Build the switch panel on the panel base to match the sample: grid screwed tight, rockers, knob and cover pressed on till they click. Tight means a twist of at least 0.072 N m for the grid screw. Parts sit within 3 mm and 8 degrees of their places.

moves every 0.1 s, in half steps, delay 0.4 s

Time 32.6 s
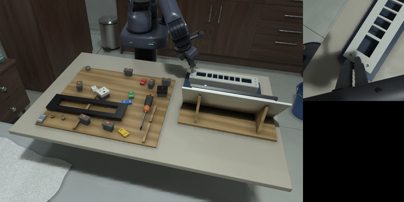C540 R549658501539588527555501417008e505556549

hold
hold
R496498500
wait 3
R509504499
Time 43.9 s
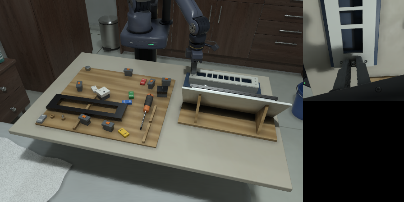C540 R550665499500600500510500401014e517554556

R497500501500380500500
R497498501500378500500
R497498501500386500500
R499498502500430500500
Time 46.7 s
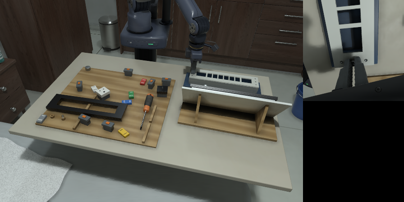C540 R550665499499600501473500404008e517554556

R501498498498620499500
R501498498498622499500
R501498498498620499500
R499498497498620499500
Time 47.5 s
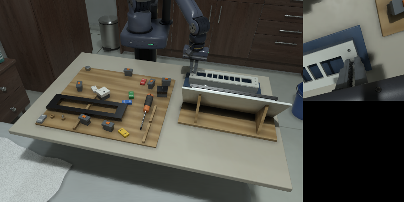C540 R550665499499600501412499548008e517555556

R498498499500622500500
R498498499500620500500
R498498499499620502500
R498498499499612502500
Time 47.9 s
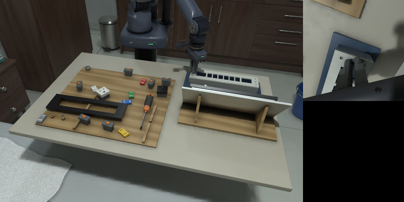C540 R550665499500600501472499596008e517555556

R498498499498572499500
R498498499498526499500
hold
hold
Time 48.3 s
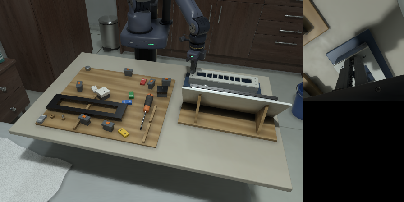C540 R550665499500600501557499582008e517555556

R497498501500500500514
R497498501500500500506
R499500502500490500500
R499500502498448499500
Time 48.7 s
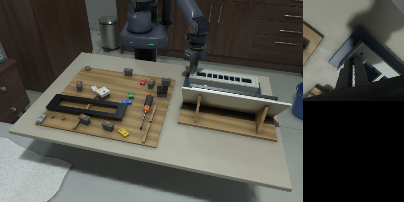C540 R550665499500600501573500568008e517555556

R499498502498406499500
R499496502500384500500
R499498502500380500500
R497500501500378500500
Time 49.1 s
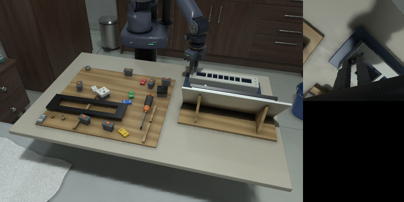C540 R550665499500600501562500579014e517555556

R497498501500380500500
R499498502500380500500
R499498502500378500500
R497498501500380500500
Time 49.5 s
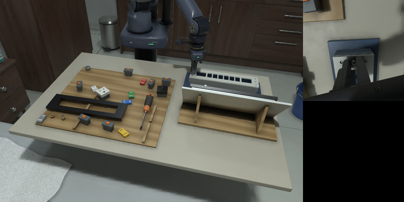C540 R550665499500600500490500600014e517555556

R497498501500380500500
R499498502500380500500
R499498502500380500500
R499498502500380500500
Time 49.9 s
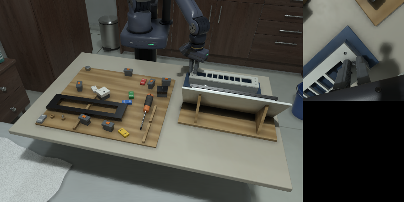C540 R550665499500600500416500554014e517555556

R497498501500378500500
R497498501500380500500
R499498502500380500500
R499500502500380500500
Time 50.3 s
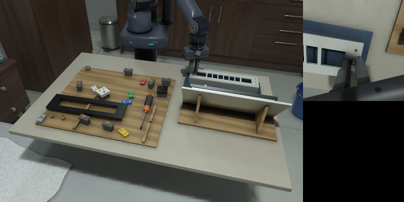C540 R550665499500600500410500457014e517554556

R499500502500378500500
R497498501500378500500
R497498501500380500500
R497498501500380500500
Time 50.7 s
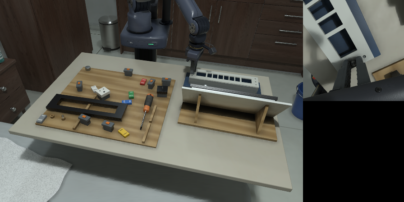C540 R550665499500600500466500406014e517554556

R499498502500380500500
R499498502500378500500
R499498502500378500500
R499498502500380500500
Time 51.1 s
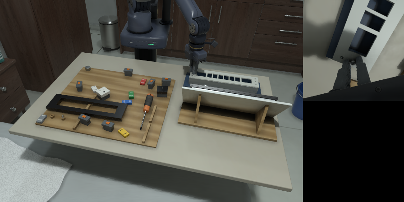C540 R550665499500600501552501415014e517555556

R497498501500388500500
R497498501500430500500
hold
R499498502499496497500
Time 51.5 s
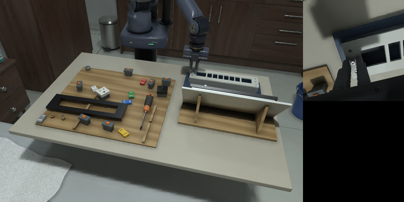C540 R550665499499600501599501489014e517555556

hold
R497498501500500500500
hold
hold
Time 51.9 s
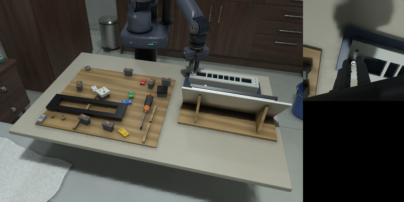C540 R550665499499600501595500531014e517555556

R499498502500500500486
hold
hold
hold
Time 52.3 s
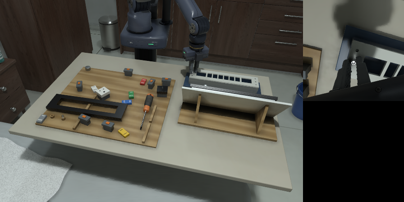C540 R550665499500600500595500531014e517555556

R499498502500510500500
R499498502500550500500
R499498502500594500500
R499498502500616500500
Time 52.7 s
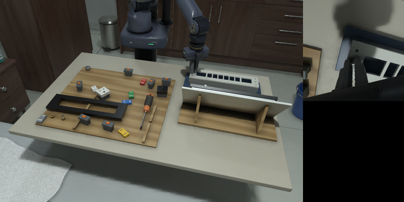C540 R550665499500600500595500531008e517555556

R499498502498620499500
R499498502498622499500
R499498502500620500500
R501498503500622500500
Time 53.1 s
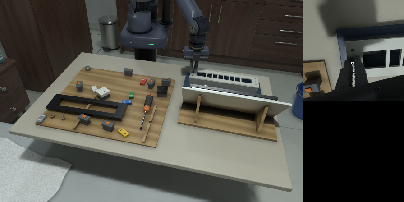C540 R550665499499600501596501473008e517555556

R502498501500620500500
R502498501499620497500
R502498501499620497500
R503498499498620499500
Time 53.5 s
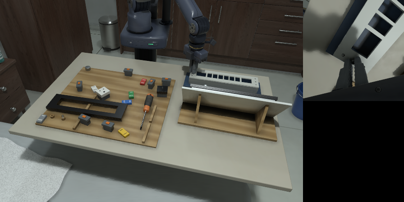C540 R550665499499600501549501413008e517555556

R503498499498622499500
R501498498498620499500
R501498498498620499500
R501498498498622499500
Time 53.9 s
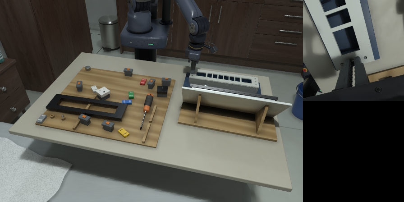C540 R550665499499600501462501407008e517554556

R501498498498622499500
R501498498498620499500
R499498497498620499500
R499498497498622499500
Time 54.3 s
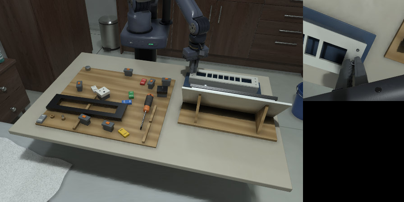C540 R550665500499600501404499472008e517555556

R499498497497620501500
R499498497497620501500
R498498499498622499500
R498498499498622499500
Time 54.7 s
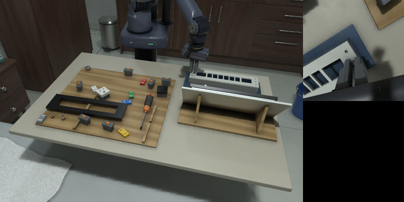C540 R550665500500600501418499558008e517555556

R498498499498622499500
R498498499499620502500
R497498501499612502500
R497498501500572500500
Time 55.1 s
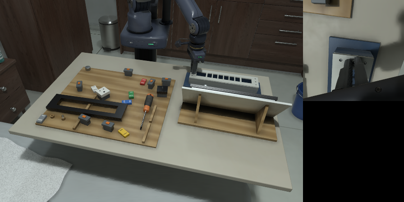C540 R550665499500600501494499600008e517555556

hold
R497498501500504500500
hold
hold
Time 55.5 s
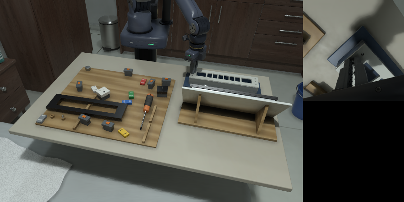C540 R550665499500600501570500571008e517555556

R497498501500500500514
R497498501500500500506
hold
hold
R499500502500492500500
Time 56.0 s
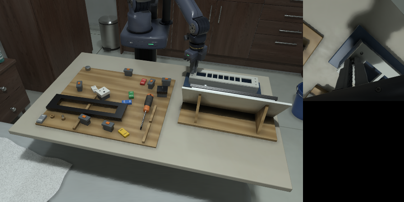C540 R550665499500600501574500568008e517555556

R499500502500450500500
R499498502498404499500
R499498502498384499500
R499498502500380500500
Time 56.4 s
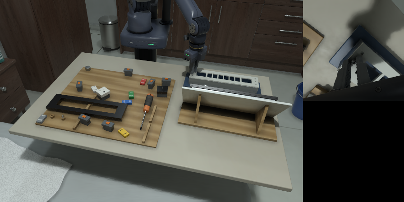C540 R550665499500600501572500569014e517555556

R499498502500380500500
R497498501500380500500
R497498501500378500500
R497498501500380500500
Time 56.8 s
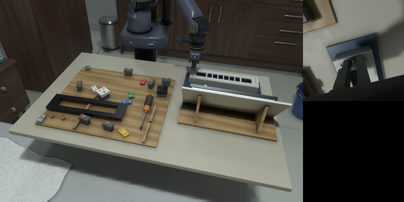C540 R550665499500600500513500599014e517555556

R499498502500378500500
R499498502500380500500
R499498502500380500500
R497498501500380500500
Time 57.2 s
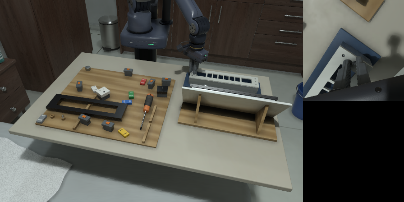C540 R550665499500600500430500572014e517555556

R497498501500378500500
R499498502500378500500
R499498502500378500500
R499498502500378500500
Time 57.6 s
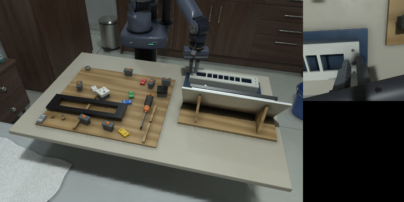C540 R550665499500600500400500491014e517554556

R497498501500380500500
R497498501500380500500
R499498502500380500500
R499500502500378500500
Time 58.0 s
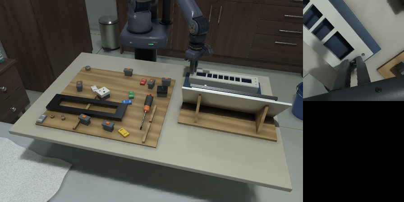C540 R550665499500600500446500416014e517554556

R499500502500380500500
R497498501500380500500
R497496501500380500500
R497498501498378499500
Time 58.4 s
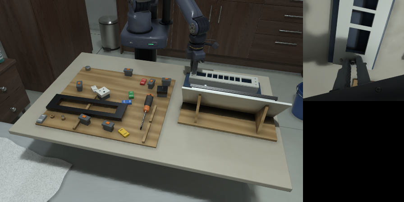C540 R550665499500600501532501405014e517555556

R499498502498380499500
R499498502500388500500
R499498502500430500500
hold
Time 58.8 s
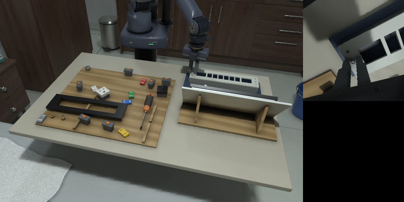C540 R550665499500600501594501467014e517555556

R497498501500496500500
hold
hold
R499498502500502500486
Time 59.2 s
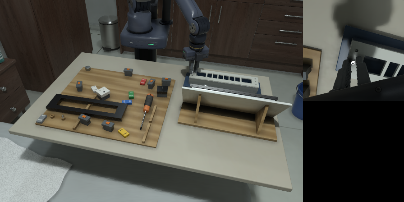C540 R550665499500600500595500530014e517555556

hold
hold
hold
R499498502500508500500
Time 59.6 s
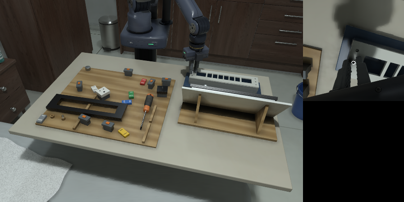C540 R550665499499600500595500531011e517555556

R499500502500550500500
R499500502498594499500
R499500502498616499500
R499500502500618500500
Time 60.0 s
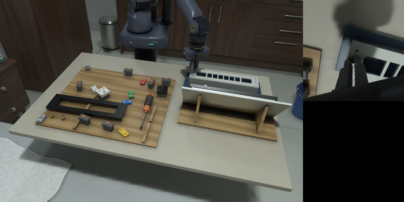C540 R550665499499600501595500530008e517555556

R499500502501620498500
R499500502501622498500
R501500503500622500500
R502498501500620500500
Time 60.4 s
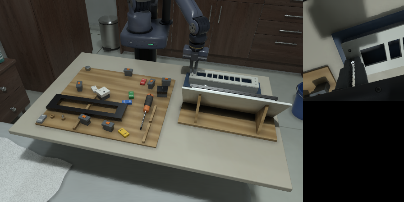C540 R550665499499600500588501453008e517555556

R502500501498618499500
R502500501498620499500
R503500499498622499500
R503498499499620497500
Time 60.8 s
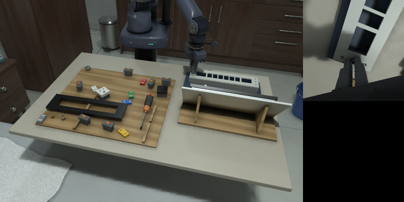C540 R550665499499600501528501404008e517555556

R501498498499620497500
R501500498498620499500
R501498498498622499500
R501498498498620499500
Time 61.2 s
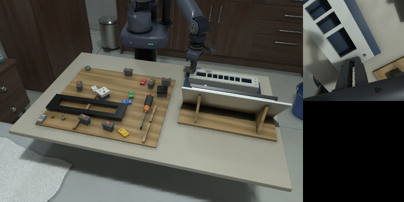C540 R550665500499600501443500418008e517555556

R501498498498620499500
R499498497498622499500
R499498497498620499500
R499498497498622499500
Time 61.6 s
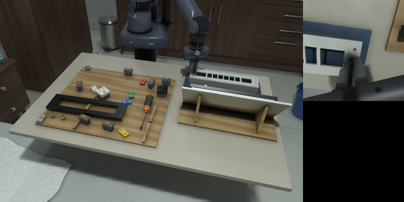C540 R550665500499600501400499494008e517555556

R499498497497620501500
R498498499497620501500
R498498499498622499500
R498498499498622499500
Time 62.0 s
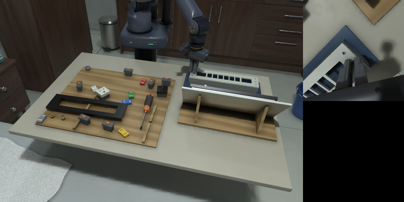C540 R550665500500600501433499575008e517555556

R498498499500620500500
R497498501500612500500
R497498501500570500500
hold
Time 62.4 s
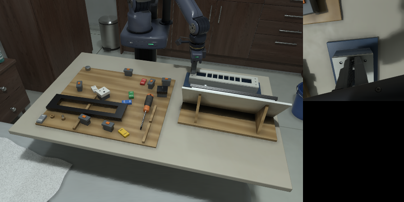C540 R550665499500600501517500598008e517555556

R497498501500504500500
hold
hold
R497498501500500500514
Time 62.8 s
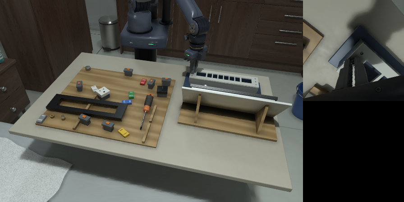C540 R550665499500600501573500568008e517555556

R497498501500500500506
hold
hold
R499500502500490500500
R499500502500450500500
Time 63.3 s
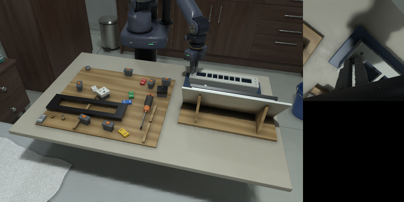C540 R550665499500600501574500568013e517555556

R499498502500406500500
R499498502500382500500
R499498502500378500500
R497498501500380500500
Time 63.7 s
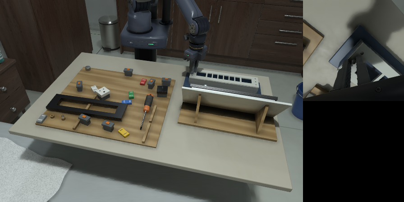C540 R550665499500600501572500570014e517555556

R497498501501380498500
R499498502501380498500
R499498502500378500500
R499498502500380500500
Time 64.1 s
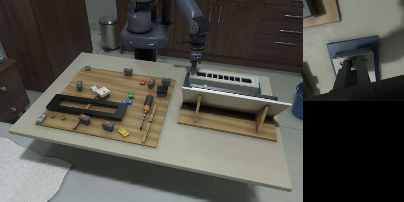C540 R550665499499600501501499600014e517555556

R497498501500380500500
R497498501500380500500
R497498501500378500500
R499498502501378498500
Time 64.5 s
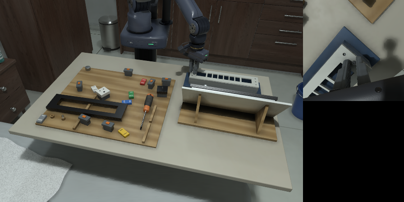C540 R550665499500600501423499563014e517555556

R499498502501378498500
R499498502500380500500
R497498501500380500500
R497498501500380500500
